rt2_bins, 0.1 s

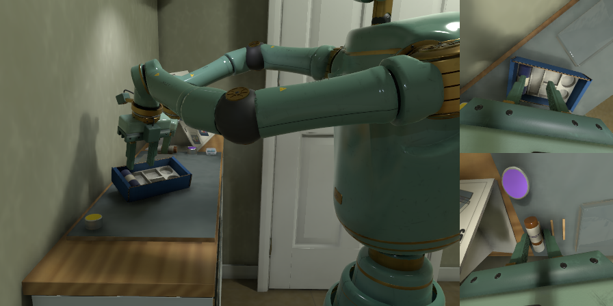R 629 -406 30, 23 -18 -96, 1 98 -19, 30. L 630 -46 88, 20 -21 -96, -77 -64 -2, 43. Base. Camera 424 818 349, -1 -96 -26, -100 1 1

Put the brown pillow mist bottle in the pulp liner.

0 128 128 128 128 128 128 185 125 127 128 128 127 128 163 128 128 128
